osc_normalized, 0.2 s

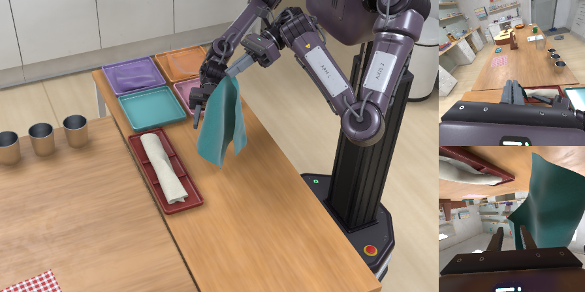R 493 20 157, 53 84 -14, -85 53 0, 36. L 441 67 351, 90 13 -41, 1 -96 -29, 2. Base. Camera 1067 1300 1339, -33 -67 -67, -91 42 3

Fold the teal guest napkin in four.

[0.006, 0.012, -0.004, 0.000, 0.000, 0.000, 0.35, 0.000, 0.000, 0.000, 0.000, 0.000, 0.000, 0.93, 0.000, 0.000, 0.000]
